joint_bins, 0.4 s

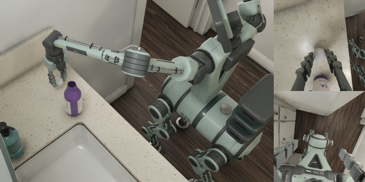R joints 136 11 -82 73 -48 115 -105, 407 29 1160, 0 0 -100, 0 -100 0, 116. L joints -13 128 -13 80 134 -74 161, 457 601 872, 0 0 -100, -3 -100 0, 36. Torso joints 237. Camera -318 1062 2100, 35 -45 -82, -69 -71 10

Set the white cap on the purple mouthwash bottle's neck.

128 128 128 128 128 128 128 255 136 136 133 116 133 106 123 1 128
